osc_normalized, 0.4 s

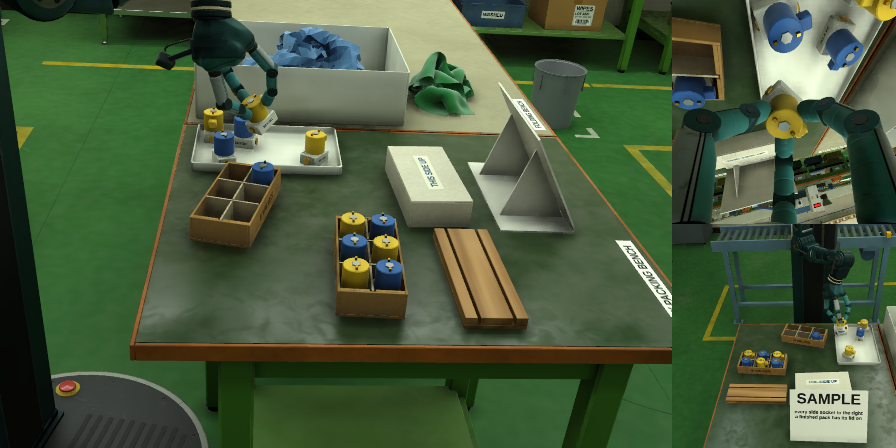R 298 189 121, 35 31 -88, 25 88 40, 28, tips 0 -23 152, 20 11 152, -19 11 152. Base. Camera 570 -986 586, -9 87 -49, 99 14 7

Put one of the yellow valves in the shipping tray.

[-0.016, -0.168, -0.003, -0.262, -0.008, 0.370, 0.82, 0.000, 0.000, 0.000, 0.000, 0.000, 0.000, 0.007, 0.000, -0.001, 0.000, 0.000, 0.000]
